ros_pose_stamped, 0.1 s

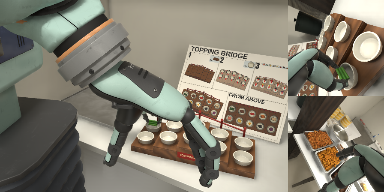R 390 -209 374, 0 0 -100, 100 0 0, 81, tips 13 -10 103, 18 89 104, 3 89 105. L 290 402 59, 6 34 -94, -99 15 0, 17, tips 13 -18 105, 13 -58 106, 5 -37 57. Base. Camera 420 -430 557, -18 89 -43, 98 19 0
right_pose: {position: {x: 0.3897, y: -0.2094, z: 0.3738}, orientation: {x: -0.707, y: -0.707, z: 0.001, w: 0.001}}
right_gripper: {position: 0.0806}
right_thumb: {thumb_x: 0.0126, thumb_y: -0.0103, thumb_z: 0.1033}
right_index: {index_x: 0.0178, index_y: 0.0890, index_z: 0.1043}
right_middle: {middle_x: 0.0034, middle_y: 0.0895, middle_z: 0.1053}
left_pose: {position: {x: 0.2895, y: 0.4018, z: 0.0592}, orientation: {x: -0.641, y: 0.747, z: 0.112, w: 0.134}}
left_gripper: {position: 0.0172}
left_thumb: {thumb_x: 0.0134, thumb_y: -0.0176, thumb_z: 0.1050}
left_index: {index_x: 0.0125, index_y: -0.0584, index_z: 0.1057}
left_middle: {middle_x: 0.0054, middle_y: -0.0365, middle_z: 0.0570}
base: {forward: 0.0000, left: 0.0000, turn_left: 0.000}

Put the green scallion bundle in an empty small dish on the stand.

left_pose: {position: {x: 0.2893, y: 0.4027, z: 0.0531}, orientation: {x: -0.641, y: 0.747, z: 0.112, w: 0.134}}
left_gripper: {position: 0.0022}
left_thumb: {thumb_x: 0.0138, thumb_y: -0.0228, thumb_z: 0.1044}
left_index: {index_x: 0.0130, index_y: -0.0534, index_z: 0.1048}
